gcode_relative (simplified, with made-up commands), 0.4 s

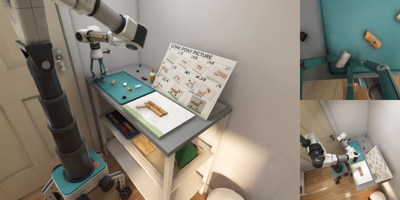R 345 139 34, 0 0 -100, -66 -75 0, 25, tips 0 -42 200, 6 3 200, -6 3 199. Base. Camera -180 -805 532, 61 57 -55, 68 -73 0

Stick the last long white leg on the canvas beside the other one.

G91 G1 X1.5 Y-1.1 Z-20.8 A0.1 B0.1 C-0.8 S3.8
M100 (thumb) 0.0 7.9 0.0
M100 (index) -3.5 -2.0 0.1
M100 (middle) 4.0 -2.3 0.1
